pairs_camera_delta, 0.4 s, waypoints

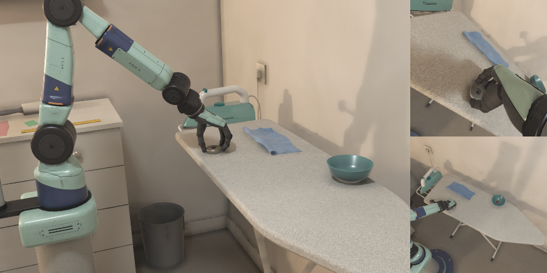R 25 33 1536, 5 95 32, 93 -16 34, 43, tips 15 18 124, 21 75 126, 4 77 125, -13 70 122, -27 72 110. Camera 1418, -5 -95 -32

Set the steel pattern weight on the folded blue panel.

position x=+0 y=-10 z=-4 rotation rx=+0.0 ry=+0.5 rz=+0.1 grip=-15 thumb thumb_x=+2 thumb_y=+25 thumb_z=-6 index index_x=-1 index_y=-16 index_z=-3 middle middle_x=+0 middle_y=-10 middle_z=-2 ring ring_x=+0 ring_y=-1 ring_z=+0 little little_x=+0 little_y=-1 little_z=+0
